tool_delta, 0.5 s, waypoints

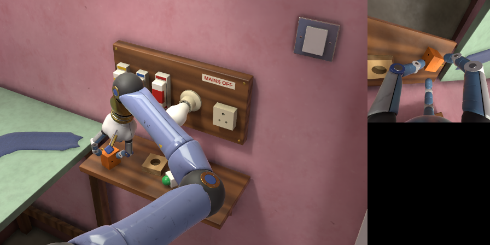R -194 809 958, -24 95 22, -71 -32 62, 53, tips 0 -17 147, 38 21 147, -38 21 146. Camera 1672, 0 60 80, 100 0 0

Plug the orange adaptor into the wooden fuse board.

R503494531500500500501t500500500i500500500m500500500
